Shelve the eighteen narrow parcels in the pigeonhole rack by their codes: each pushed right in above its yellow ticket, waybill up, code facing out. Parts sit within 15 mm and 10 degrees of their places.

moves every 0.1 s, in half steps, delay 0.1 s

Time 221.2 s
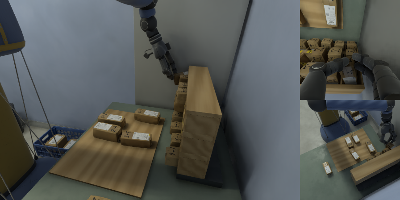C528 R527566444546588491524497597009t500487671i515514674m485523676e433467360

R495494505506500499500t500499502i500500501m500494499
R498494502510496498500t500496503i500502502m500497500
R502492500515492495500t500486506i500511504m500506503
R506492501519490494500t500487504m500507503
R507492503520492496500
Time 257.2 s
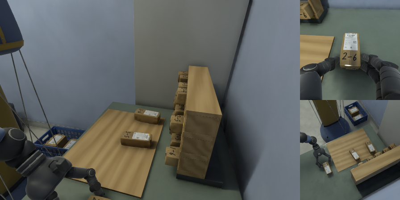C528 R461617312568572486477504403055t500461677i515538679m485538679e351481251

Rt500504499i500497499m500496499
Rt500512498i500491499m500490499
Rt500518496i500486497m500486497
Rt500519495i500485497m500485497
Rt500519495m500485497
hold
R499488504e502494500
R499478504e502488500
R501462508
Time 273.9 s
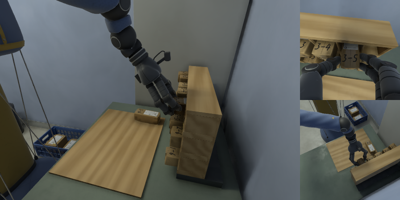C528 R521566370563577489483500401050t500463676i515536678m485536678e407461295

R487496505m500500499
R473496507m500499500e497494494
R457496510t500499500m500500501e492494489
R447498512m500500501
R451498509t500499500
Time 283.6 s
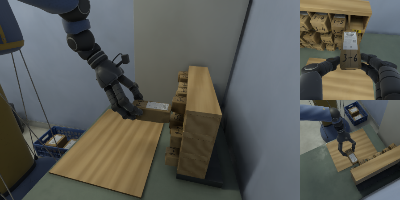C528 R490567365563576486479499402051t500464676i515537678m485538678e399455285

R525480459501492496500m500482496
R519486472
R514490485
Ri500488497m500479496
R508498500500504498500
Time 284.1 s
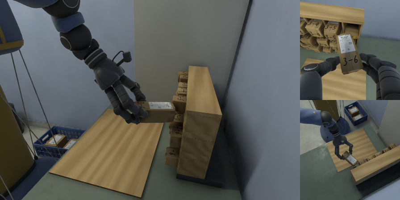C528 R493563356565575490485500401053t500463676i515535678m485541678e390454276

R507496503
Re505500505
R507498503
R505504503
R505508503
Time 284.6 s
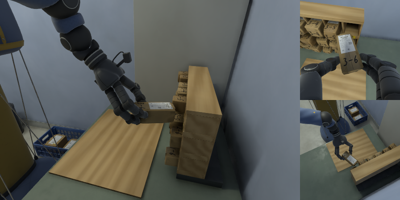C528 R493564356565575490486499401053t500463676i515535678m485542679e390453276

R503510504
R496510503
R488508502
R478506502
R467502506
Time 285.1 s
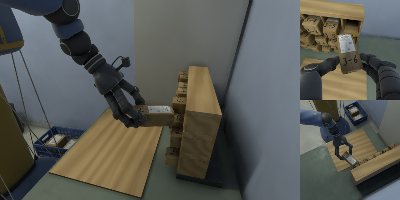C528 R492567356565575489484500401053t500462676i515535678m485541679e390455276

R455500510
R447506512e490504492
R450520513500502500500
R457536512500504498500
R467560510500508498500
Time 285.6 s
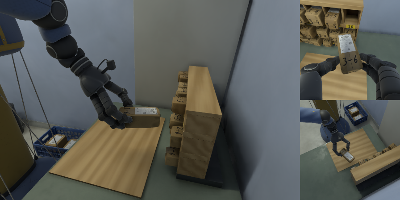C528 R481570358565575489483500401053t500462676i515535678m485541679e388457274

R475580509499510496500
R479590510499510496500
R481588510501510496500e513560516
R483580507501508496500
R489570504499506496500
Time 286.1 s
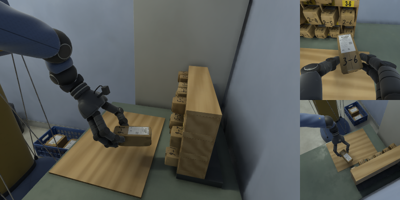C528 R476592360566573483475501403053t500462676i515535678m485541679e392471278

R493564503
R497554507
R497542505
R498528502
R498514500
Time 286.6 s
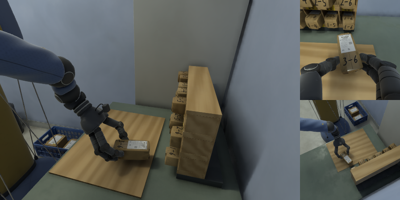C528 R475607360567572481473500404053t500462676i515535678m485541679e394481282

hold
hold
hold
R498500502
R498508502
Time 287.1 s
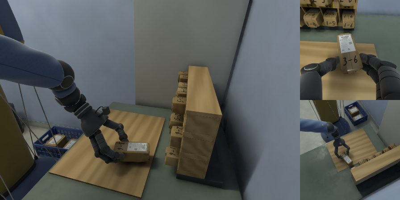C528 R475609360567572482473501404053t500462676i515535678m485541679e394481282

R499516504502500500500
R499518504
R498514502
R498510502t500514498i500491498m500484497
R498504502t500505499i500497499m500495499
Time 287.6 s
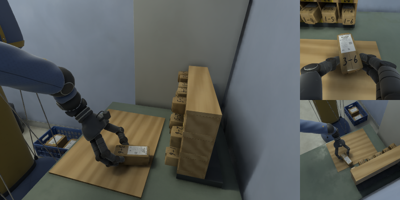C528 R475614360567572482473501404053t500462676i515535678m485541679e395483283

Rt500499500i500501500m500501500
Rt500498499i500502500m500503500
Rt500497499i500503500m500503500
Rt500497500i500504500m500504500
Rt500489500i500513500m500509500
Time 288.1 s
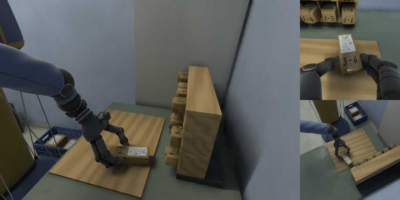C528 R475614360567572482473502404059t500459676i515537678m485543678e395484283

Rt500491501m500506500
hold
hold
Ri500501500m500499500
R498498502500494500500e492496489
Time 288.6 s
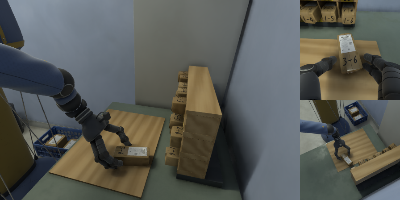C528 R475614360567572482473502404078t500449677i515549678m485550678e395484283

R496498501500488502500m500500499e480496479
R493498497501482504500t500505500i500496500m500497500e467498467
R491498498499478506500t500503500i500497500m500497500e462500462
R491498498499476506500t500504500i500497500m500497500e467492465
R494496499501476504500t500509498i500493499m500492499
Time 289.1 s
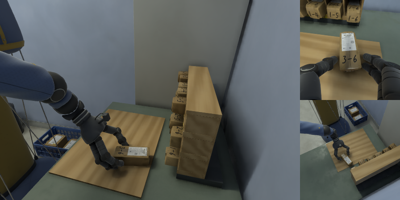C528 R474614360566575491486500401072t500452677i515547678m485547678e390483278

R494498501501478504500t500503500i500498500m500498500
R494498501501484504500t500499500
R496498501500492502500
R498498500
hold
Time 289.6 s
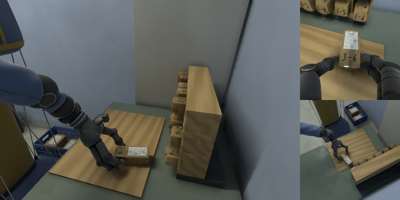C528 R473615359565576500500500400067t500454677i515544678m485544678e386480273

hold
Rt500504500i500496500m500496500
Rt500512500i500488500m500488500
Rt500512500i500488500m500488500
R498496502t500503500i500498500m500498500
Rt500506498i500496499m500496499
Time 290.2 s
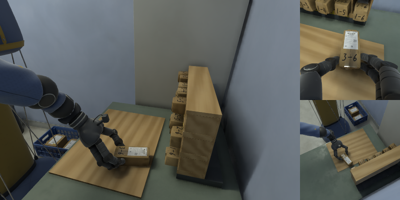C528 R473615359565576500500500400053t500461677i515537678m485537679e386480273

Rt500513496i500491497m500491497
Rt500517496i500487497m500487497
hold
Rt500518496i500486497m500485497
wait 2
R498488502
R498478502
R500460502
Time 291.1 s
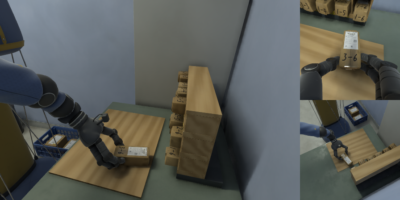C528 R473614359565576500500500400051t500463676i515537678m485537678e386479273

R500448502
R504432499500502500500
R506420499500504500500
R510406498500506498500e495450493
R512402498498508498500e500446498
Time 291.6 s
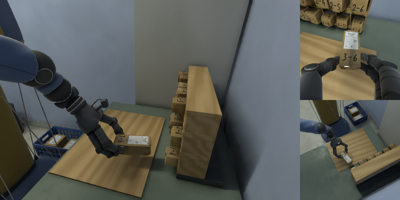C528 R474598359565576499498501400051t500463676i515537678m485537678e383472270

R514398497498510498500e502446500
R514394501500510498500e504442501
R514406501500508498500e505450503
R522408498500508498500e505450505
R534426496498508498500
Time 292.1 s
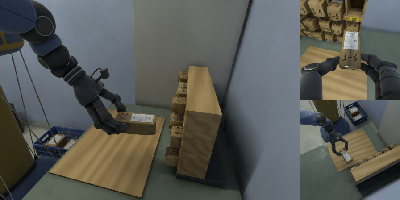C528 R478573358566575495491501400051t500463676i515537678m485537678e383457270

R546446495
R556472496498504500500
R560482495
R548490497500502498500
R530492498
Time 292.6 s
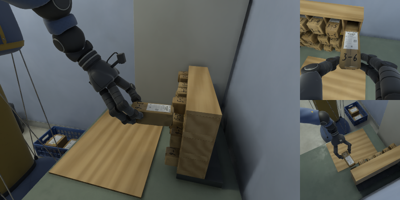C528 R491564356566575492487500401051t500463676i515537678m485537678e387451274

R512494500
R502494502
hold
hold
R507496503
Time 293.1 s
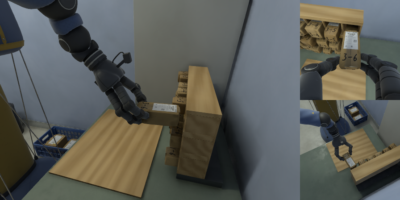C528 R494563355566574492487500401051t500463676i515537678m485537678e388451275

R519494503500502500500
R531492502e515496514
R541492501
R546494497500500500500
R546498495
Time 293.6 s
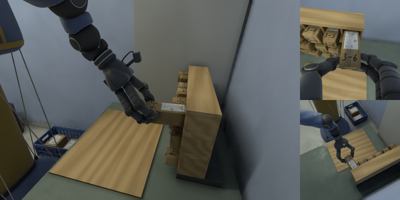C528 R502563355566575491486501401051t500463676i515537678m485537678e391450278

R546498493
R544498496
R536500499
R531500500
R520502498
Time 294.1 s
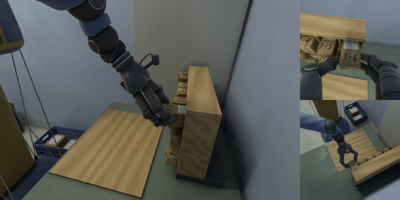C528 R513564353566575491486501401051t500463676i515537678m485537678e395451281

R514500499
hold
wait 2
Rt500509498i500493499m500493499
R498498502t500500501i500499500m500499500
Rt500498500i500501500m500501500
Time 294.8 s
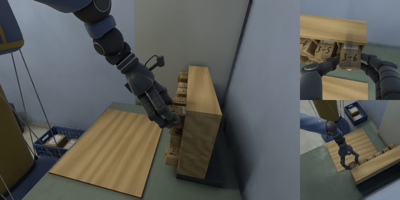C528 R516564353566575491486501401052t500463676i515537678m485537678e396452283

Rt500497500i500503500m500503500
hold
hold
hold
R498496502
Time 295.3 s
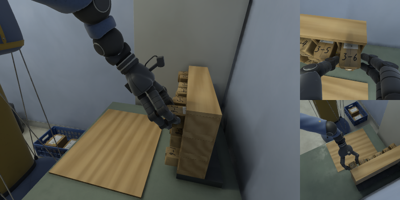C528 R516565353566575491486501401058t500459677i515540678m485539678e396453282

R493496503
R483496505
R467496508
R451496509e485494486
R449496508e487496486
R459496508
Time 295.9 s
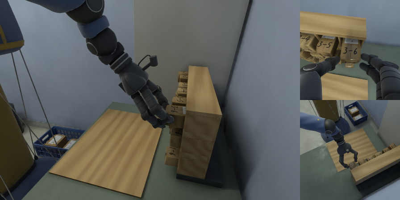C528 R510565354566575491486501401058t500459677i515540678m485540678e394452280

R474500511t500501500m500499500
R488504514500500502500t500506499i500496499m500496499
R499504518499502504500t500503500i500497500m500497500
R502504524499502504500t500511500i500489500m500489500
R503504526t500511501i500489501m500489501
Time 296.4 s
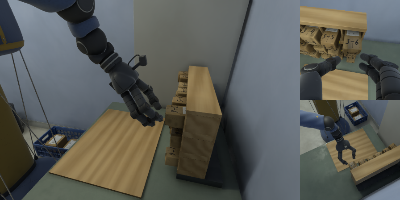C528 R504565356565575491486501401052t500463676i515538677m485537678e394451280

R501502518500502502500t500512500i500489500m500488500
R502498512t500505500i500489500m500490500
R503496506500500502500t500505500i500495500m500494500
R507498505i500495500m500496500
R511496504t500505499i500498499m500497499
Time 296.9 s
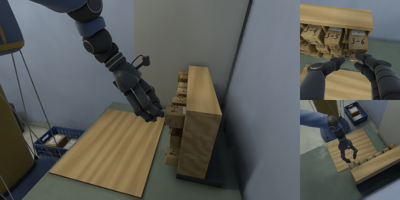C528 R505566360564577490485500401026t500475677i515523678m485523678e397452284

R513496506t500511497i500493498m500492498
R516496507t500501500i500499500m500499500
R514498508t500498501i500500501
R509496506
R507496505i500502502
